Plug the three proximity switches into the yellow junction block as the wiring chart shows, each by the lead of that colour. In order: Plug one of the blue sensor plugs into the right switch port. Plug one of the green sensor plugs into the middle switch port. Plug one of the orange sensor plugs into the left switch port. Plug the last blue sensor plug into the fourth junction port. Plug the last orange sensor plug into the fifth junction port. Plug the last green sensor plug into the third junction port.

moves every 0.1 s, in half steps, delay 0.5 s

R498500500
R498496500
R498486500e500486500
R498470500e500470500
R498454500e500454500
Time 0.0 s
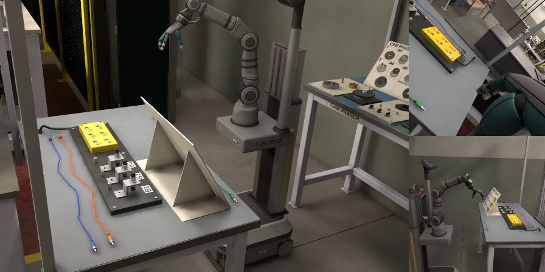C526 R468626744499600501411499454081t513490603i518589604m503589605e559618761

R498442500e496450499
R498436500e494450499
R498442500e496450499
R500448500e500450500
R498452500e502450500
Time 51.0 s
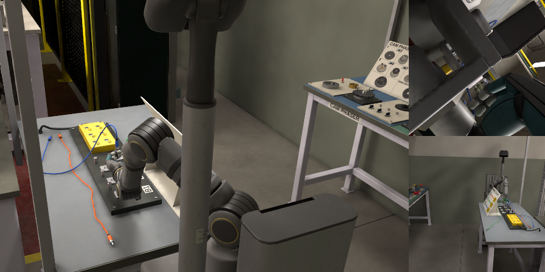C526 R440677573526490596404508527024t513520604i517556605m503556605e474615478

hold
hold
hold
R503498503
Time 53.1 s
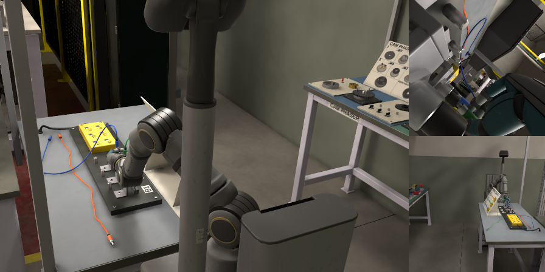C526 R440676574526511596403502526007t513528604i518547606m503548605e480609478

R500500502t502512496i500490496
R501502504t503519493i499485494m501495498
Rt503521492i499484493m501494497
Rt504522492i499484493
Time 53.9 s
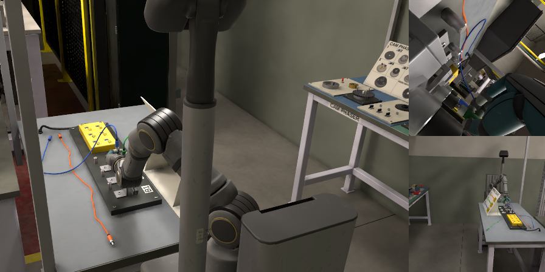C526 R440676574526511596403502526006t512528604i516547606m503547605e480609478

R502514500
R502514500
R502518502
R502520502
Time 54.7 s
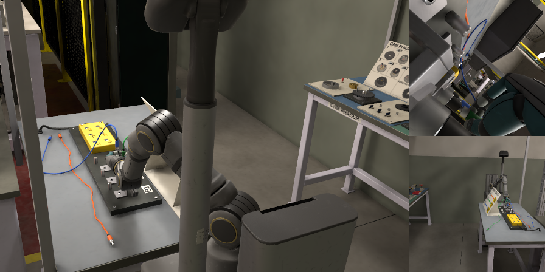C526 R439677574526510596403502526005t509529604i514546606m504547605e479610479

hold
hold
R506512499t509519492i495485493
R506510499t509516495i495487495m500495498
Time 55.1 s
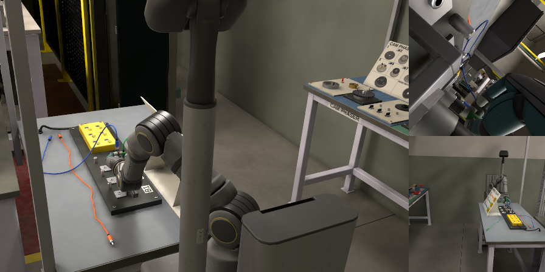C526 R440678574526510596403502526005t509530604i517546606m504547605e478611479

R506508499t510513495i495489495m500496498
R506502499t509511496
R504496499t507510497i498490496m500497499
R502492498t504507498i499493497m500498499
Rt500503500i500498500m500499500
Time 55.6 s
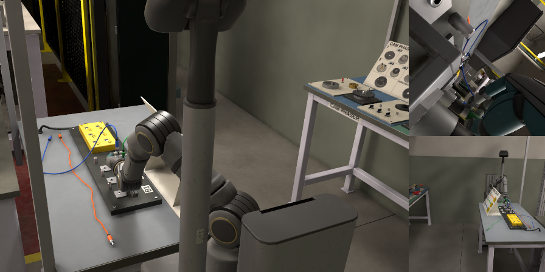C526 R439678574526510596403501526005t510529604i522546606m504547605e478611479

R500494498t498500500i500501500m500501500
Rt498499500i500501500m500502500
Rt499498500i500502500m500502500
Ri500502500m500503500
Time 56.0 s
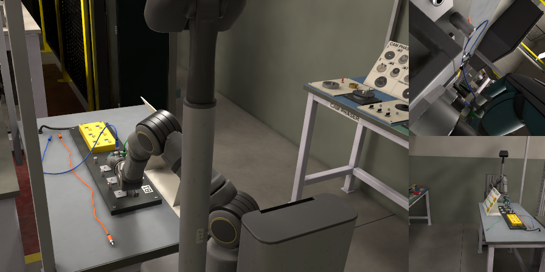C526 R440678574526511596403502526006t513529604i518547606m503547605e479610479

Rt499495499i500507499m500506500
Rt500491499i500509499m500508500
R502500502t500493500
Rt501498500i500504500
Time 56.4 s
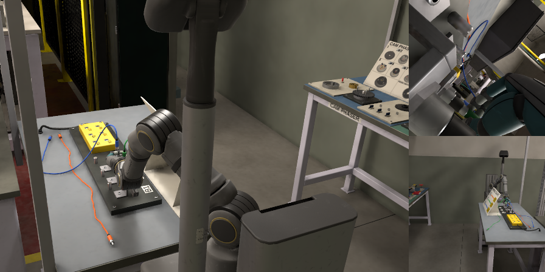C526 R440678574526511596403503526009t513527605i518549606m503548605e479610478

R502500500
R501498494
R498496482498498500500
R495488468496498501500
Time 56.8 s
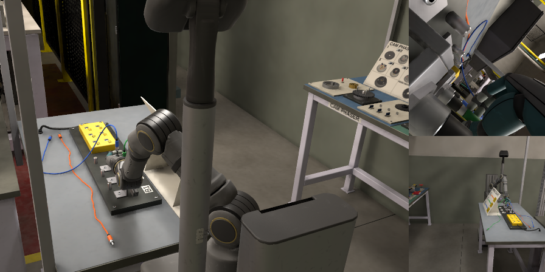C526 R440677574526511596403502526018t512523604i518554606m503554605e479610478

R492482457492496500500
R493478450479494497500
R495480448464490494500
R498484443451486492500
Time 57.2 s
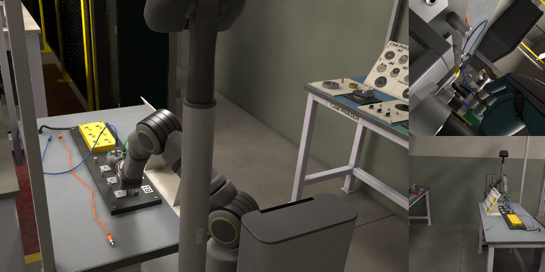C526 R440678573526511596403502526025t513521604i518558606m503557605e479610478

R500488436445482492500
R502492428441480493500
R503494421439480493500
R505496411438480495500
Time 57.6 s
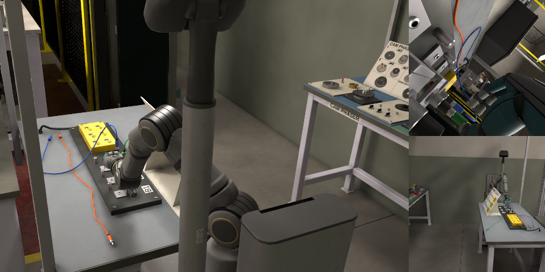C526 R438675566524516596403504523024t513521604i518558606m503557605e482604474

R507498402438478495500
R511498385438478497500
R515502372440476497500
R513508364440474499500
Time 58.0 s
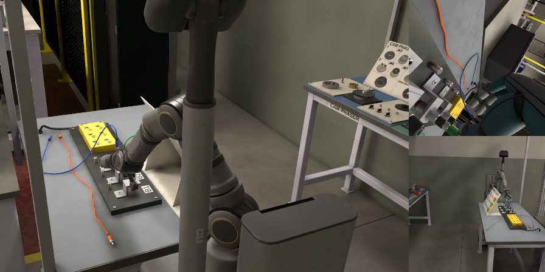C526 R438674555516544588402515510024t513521604i518558606m503557605e494594469

R511520364440474499500
R508530379440474499500
R508538398440474499500
R508544425444476498500e472512531
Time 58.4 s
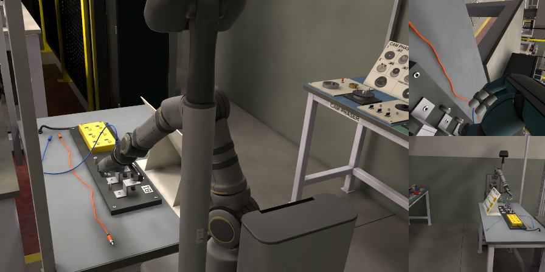C526 R438675537507573568402518491024t513521604i518558606m503557605e506588466

R507548447451478499500
R505548468459482499500
R504542483469486499500
R502534491479492498500
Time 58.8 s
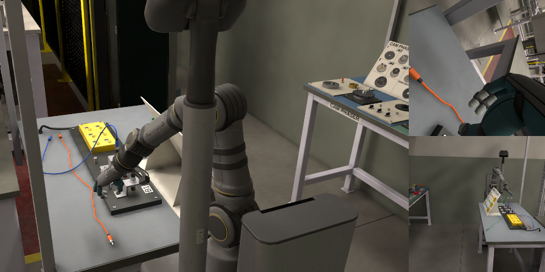C526 R440679513500592540405513470024t513521604i518558606m503557605e513586462

R501526496
hold
hold
hold
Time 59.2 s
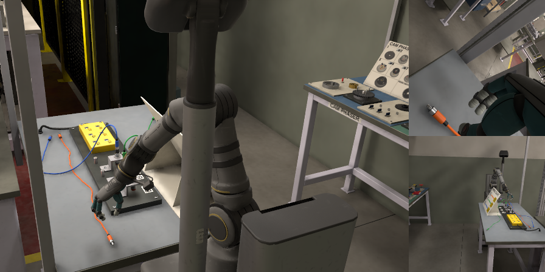C526 R441687500498599510411503455024t513521604i518558606m503557605e508588468

R500520500
R500538498
R502550498
R502548500
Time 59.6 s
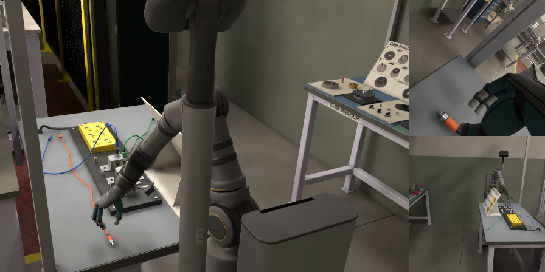C526 R441692498499600501412499452024t513521604i518558606m503557605e504591473

R502540500
R500532500
R500520500
R500514502
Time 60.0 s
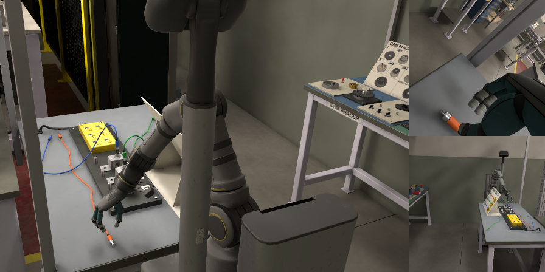C526 R441695498499600501412499452024t513521604i518558606m503557605e503592475

hold
hold
hold
Rt500504500i500494500m500495500
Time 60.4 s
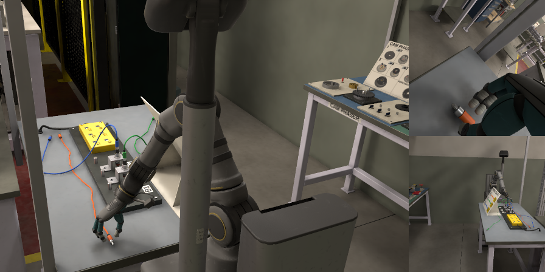C526 R441703498499600501412499452024t513521604i518558606m503557605e500595479

hold
Rm500495500
R502502502t500503500i499492499m500495500
Rt500503500i499493499m500495500
R503500503t500503500i500493499m500495500
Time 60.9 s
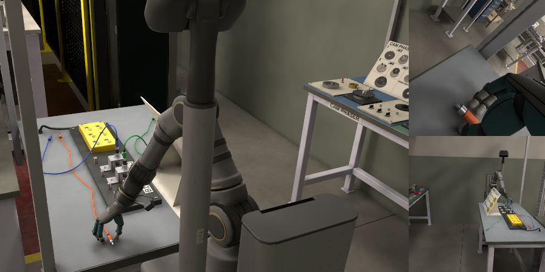C526 R441704498498600501412499452024t513521604i518558605m503557605e499596480

R503496503t500503500i500495500m500495500
R502492502t499499500m500495500
R502486502t500503499i500499499m500499499
R502476500t500508498i500497498m500499498
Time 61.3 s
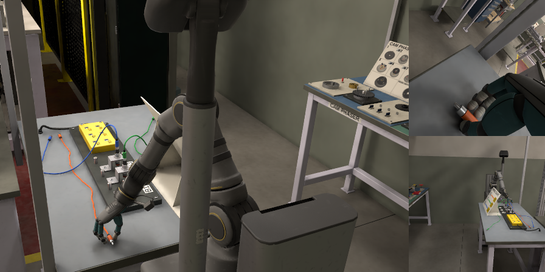C526 R441704498498600501412499452016t513525604i518554606m503552605e499596480

R502468502t501511497i500496498
R500460502
R500458502m500496499
R500460500i499494498
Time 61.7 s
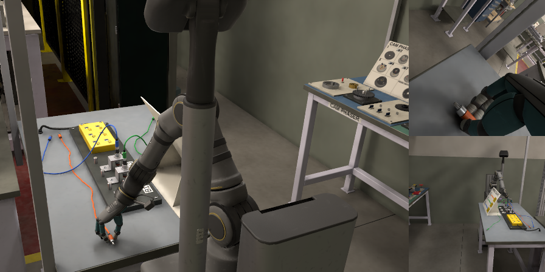C526 R441704498499600501412499452009t513526605i518548606m503547606e500595480

R502472500
R502484500
hold
hold
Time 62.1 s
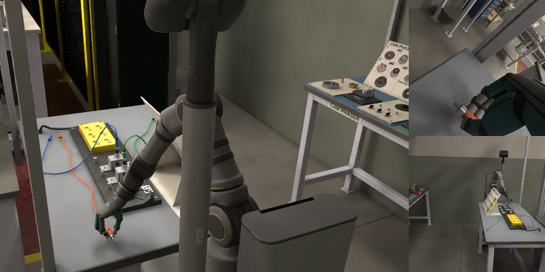C526 R441699498499600501412499452008t513528604i518548605m503548605e502593477

hold
R500482510506502499500
R501466524514506499500
R501452553527510500500
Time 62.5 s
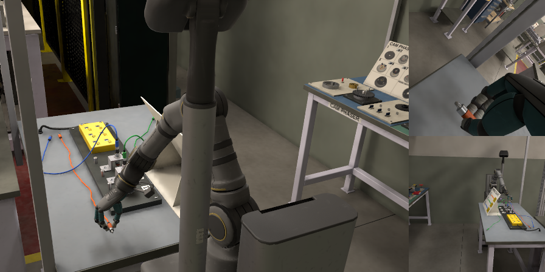C526 R441694498499600501412499452007t513528604i518548605m503547605e504591474

R505452579537514500500
R503454606547518500500
R502458620553518499500
R501460616557518500500
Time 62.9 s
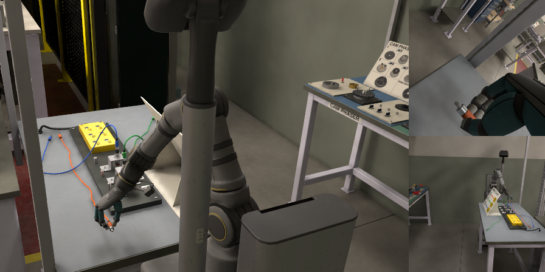C526 R441692499499600503412501452007t513528604i517548605m503547605e504591473

R502462602558518502500
R504464583558518504500
R505466571558516504500
R509468557560516503500
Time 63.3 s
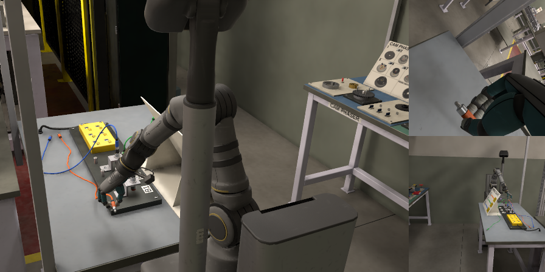C526 R442684514500597526408510462007t513528604i517548605m503547605e508588469

R511472549560516503500
R513476540559516505500
R514482536559518505500
R515488530559518505500
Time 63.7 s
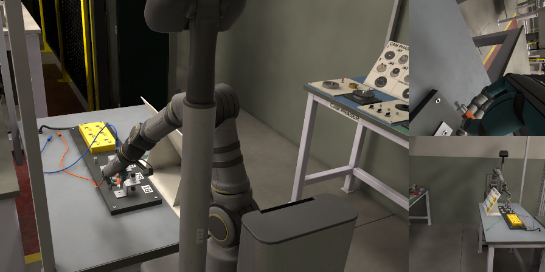C526 R442676532504582557405520477007t513528604i517548605m503547605e510588467

R514492526559518505500
R516496525559518505500
R514500526557518506500e449526538
R513506524552516505500
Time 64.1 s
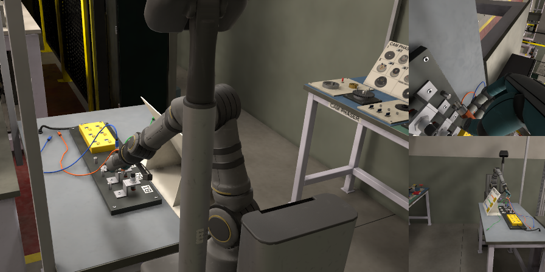C526 R444670542508558581403522494007t513528604i517548605m503547605e510587464

R511510522546514504500
R509516523536512504500
R509518523525508503500
R509522521515504501500
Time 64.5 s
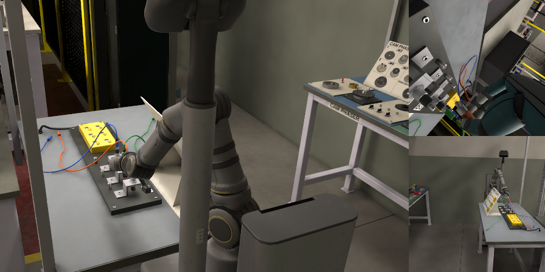C526 R447668547517526595402517513007t513528604i517548605m503547606e505589466

R508518517506502501500
R506514509
R503504505
hold
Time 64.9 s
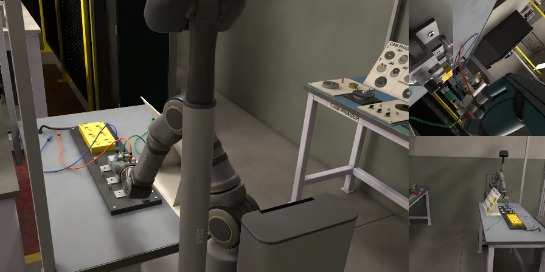C526 R449669551524502597403509524007t513528604i517548605m503547606e495595474

hold
R498508502508500500500
R497514503514500499500t499508498m501496498
R497518503514500499500
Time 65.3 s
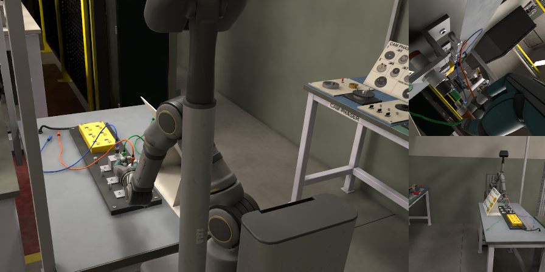C526 R450672553526498597404508526007t513528604i517548605m503547606e491599477

R500512500
R502510500
R502510500
R500510502
R500508502
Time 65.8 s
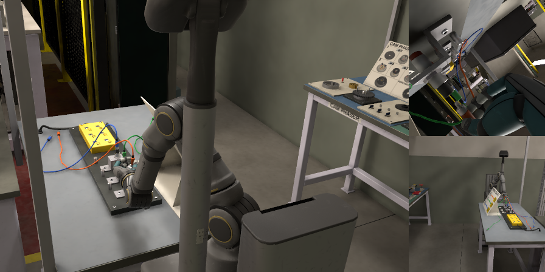C526 R449673553526494596404507526007t513528604i517548605m503547606e489601479

R502506502
R502506502t501509497i500496498
hold
hold
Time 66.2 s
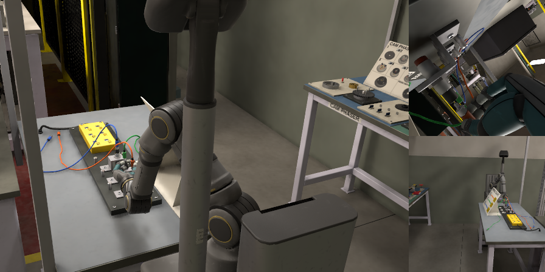C526 R449675553526491596404506527008t512527604i517547605m504547605e486604480

R502502502
hold
hold
R504502499t503514496i499492498m500494497
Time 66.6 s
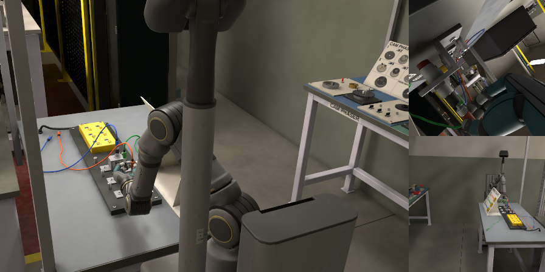C526 R449676553526490596404506527008t512527604i517547605m504547605e485605480

R503502497t504520493i499488496m500492496
Rt504520492i499488495
Rt503520492i500486494m500491496
R502506500
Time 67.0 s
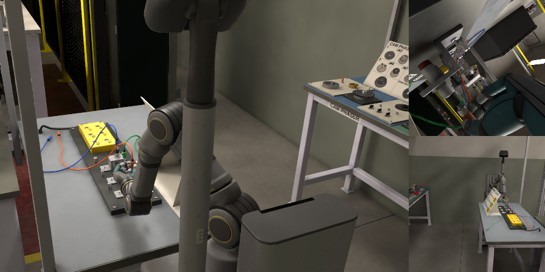C526 R449676553526490596404506527007t512528604i518547605m504547605e485605481

R502508502
R502512500
R504512499
R504514499
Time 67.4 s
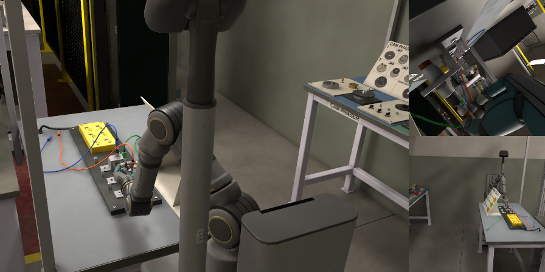C526 R449676553526490596404506527006t513529604i517547605m503547605e485605480

R502516500
R502516500
R502516500
R504516499t505521492
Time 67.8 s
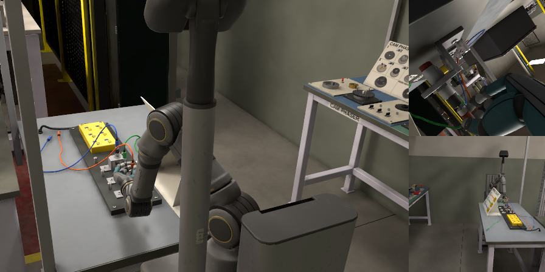C526 R449677553526490596404506526006t513528604i520547605m503547605e485605481

R504516501
R504516501
Rt504521492m501492496
hold
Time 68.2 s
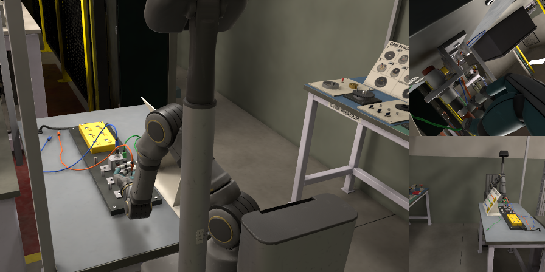C526 R449678553526490596404505527006t512528604i520547605m503547605e484606481

hold
hold
R504506501t506519493i497488495m502493497
R502502500t505515495i497490496m502494497
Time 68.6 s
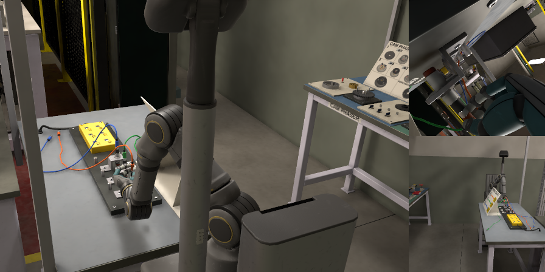C526 R449679552526489596404505526006t511528604i520547605m502547606e484607482

R502496500498500498500t505513496i498492497m501495498
R502494500t504509497i499494498m500496498
R502494502t501503499i500498499m500499499
Rt499500500i501500500m500501500
R502496502t498499500i501501500
Rt498499500i501502500m500502500
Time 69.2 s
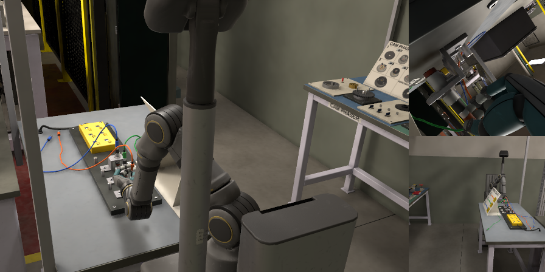C526 R449679552526490596404505526007t510528604i518547605m503547606e484607481

Rt499498500i500502500m500503500
Rt500495500i500506500m500508500
Rt501493500i499508500m500509500
Rt502496500m500507500
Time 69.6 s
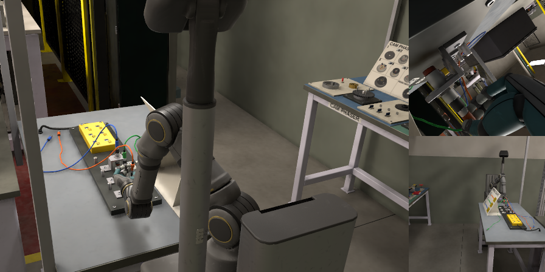C526 R449678553526491596404506526009t511527604i518548605m503548606e484606481

Rt502498500i499504500
Rt502500500m500501500
hold
R500500498
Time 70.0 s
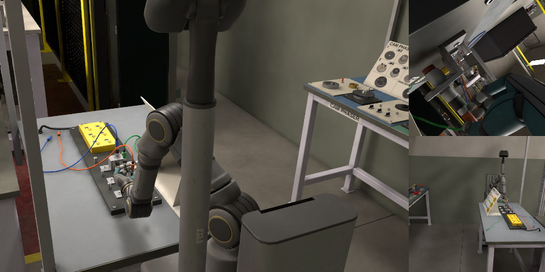C526 R449678553526490596404506526014t510525604i519551606m503551606e485606481

R498500492
R496496482
R497482470
R501466459500502502500
R508454455499512513500
